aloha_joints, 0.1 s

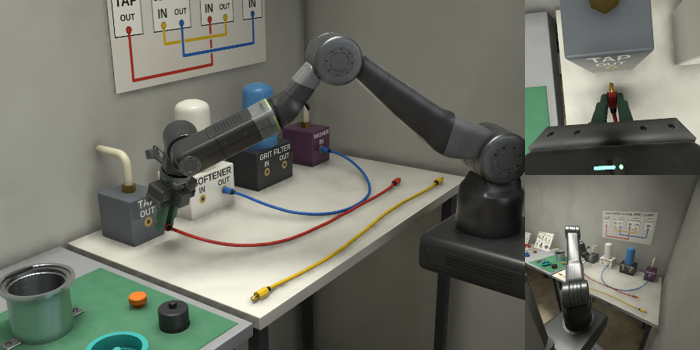R joints -51 65 49 -18 54 56, 619 500 59, 34 2 -94, 6 -100 0, 16. Torso joints 480. Camera -518 1388 640, 65 -70 -31, -74 -67 -3
[-0.887, 1.127, 0.849, -0.313, 0.943, 0.980, 0.15, 0.480]

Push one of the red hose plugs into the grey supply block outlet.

[-0.887, 1.126, 0.849, -0.310, 0.944, 0.978, 0.00, 0.480]
